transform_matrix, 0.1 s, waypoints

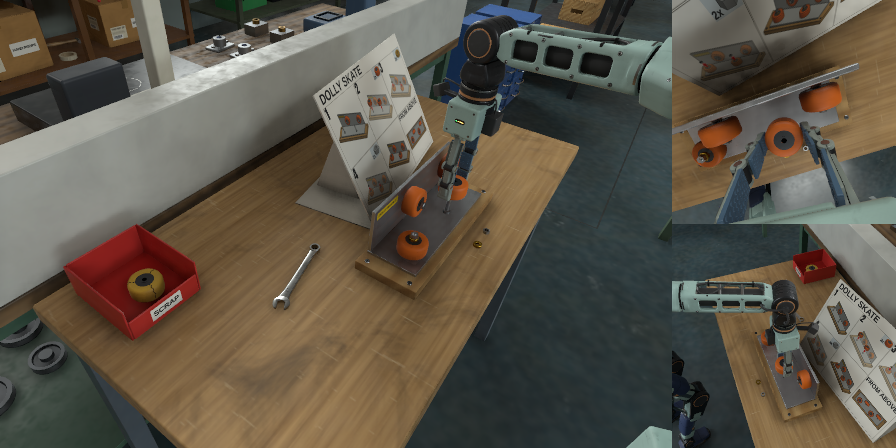R 338 -561 106, 0 0 -100, -43 -90 0, 57. Camera 408 220 615, 16 -74 -65, -97 -25 5
matrix: 0.904 -0.427 -0.002 0.338 -0.427 -0.904 0.002 -0.561 -0.003 0.000 -1.000 0.106; gripper: 0.057

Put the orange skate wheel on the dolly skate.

matrix: 0.904 -0.427 0.000 0.338 -0.427 -0.904 -0.004 -0.561 0.002 0.004 -1.000 0.105; gripper: 0.046
